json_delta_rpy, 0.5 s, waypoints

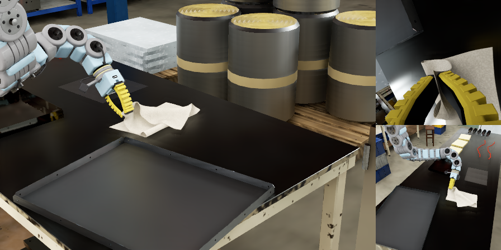R 528 73 54, 5 -68 -73, -4 73 -68, 1. Camera -415 -1233 729, 62 67 -41, 73 -68 -2

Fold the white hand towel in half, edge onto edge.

{"arm": {"position": {"x": 18.7, "y": -78.5, "z": 79.4}, "rotation": {"roll": 6.8, "pitch": 1.0, "yaw": 2.3}}}
